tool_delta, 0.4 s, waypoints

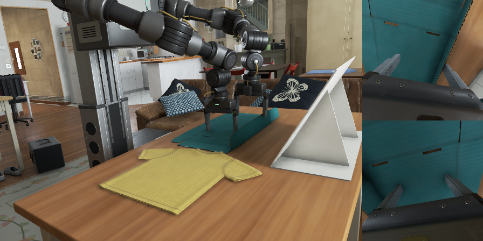R 134 324 1081, 0 100 0, -81 0 58, 110. L 266 276 1144, -4 100 3, 79 5 -60, 110. Base. Camera 338, -2 24 97, 100 8 0

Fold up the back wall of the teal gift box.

R502497510500500502501 L501529498501500500500 B500500500
